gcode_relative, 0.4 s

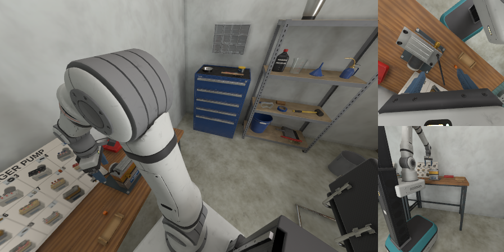R 439 91 1007, -4 1 -100, -88 48 4, 80. Base. Head -51 40. Camera -25 84 1496, 48 -59 -64, -77 -63 0

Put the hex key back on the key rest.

G91 G1 X4.8 Y-4.9 Z-4.9 A8.5 B22.1 C2.7 S39.9
